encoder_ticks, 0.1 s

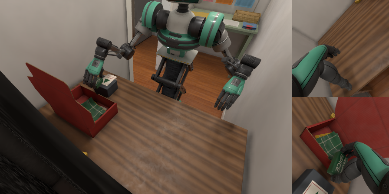R joints 39 20 -9 100 18 -89 -7, 595 -257 150, 7 -20 -98, 97 25 1, 70, tips 15 3 125, 21 88 126, 4 88 125, -12 88 121, -28 104 103. L joints -11 39 42 131 62 -89 -8, 376 401 168, 6 0 -100, -98 21 -5, 96, tips 15 10 124, 21 -104 124, 3 -105 126, -12 -105 122, -28 -103 103. Torso joints 259. Base. Camera 1034 311 694, -63 -34 -70, -51 86 4
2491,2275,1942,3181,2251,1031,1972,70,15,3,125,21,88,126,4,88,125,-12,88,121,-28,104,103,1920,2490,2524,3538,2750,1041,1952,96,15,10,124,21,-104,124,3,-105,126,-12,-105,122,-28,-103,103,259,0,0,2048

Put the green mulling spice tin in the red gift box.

2558,2271,1942,3057,2225,1080,1976,55,15,24,124,21,77,126,4,83,124,-12,85,121,-28,104,103,1920,2490,2523,3538,2751,1041,1952,96,15,10,124,21,-104,124,4,-105,126,-12,-105,122,-28,-103,103,259,0,0,2048
